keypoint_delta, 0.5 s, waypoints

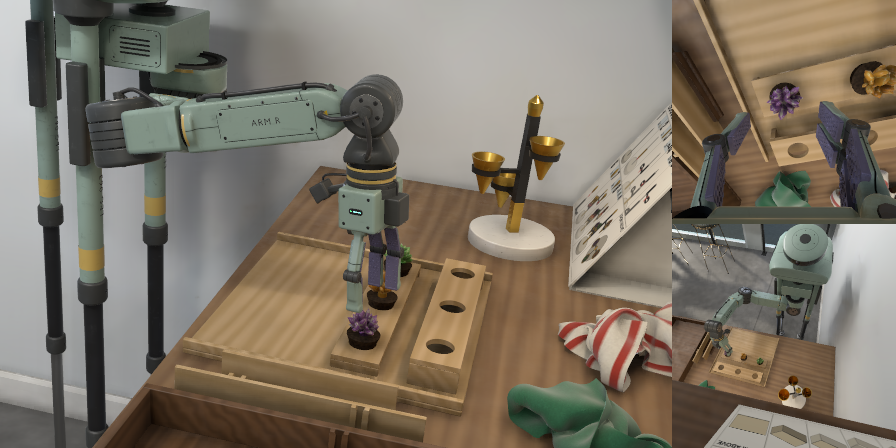R 91 507 994, 9 99 -5, 48 0 88, 75. Base. Camera 619, 3 39 92, 100 -9 0

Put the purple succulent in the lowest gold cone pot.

R498538503502501506497501493 B500500500
